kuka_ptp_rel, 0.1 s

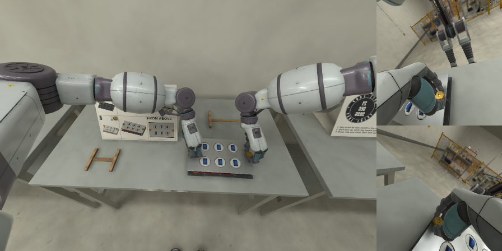R joints -64 138 46 108 -65 81 38, 485 -268 68, 0 -1 -100, -97 -25 0, 20, tips 22 37 153, 34 78 155, 9 77 154. L joints 96 32 -106 103 118 -68 -91, 489 5 69, 0 -1 -100, 87 49 0, 19, tips 21 -39 152, 33 -79 154, 8 -78 153. Torso joints 538. Base. Head 3 50. Camera 146 3 661, 64 3 -77, 4 -100 0

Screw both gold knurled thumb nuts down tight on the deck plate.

R: PTP_REL {A1 1.40, A2 -1.73, A3 -1.81, A4 -0.39, A5 4.76, A6 -4.52, A7 5.66}
R: GRIP(4.7)
R: SET_thumb({thumb_x 0.3, thumb_y 2.0, thumb_z -0.6})
R: SET_index({index_x -0.2, index_y -0.9, index_z -0.2})
L: PTP_REL {A1 0.82, A2 -2.84, A3 -0.85, A4 -1.15, A5 -0.88, A6 -5.47, A7 -7.95}
L: GRIP(4.4)
L: SET_thumb({thumb_x -0.1, thumb_y -0.9, thumb_z -0.5})
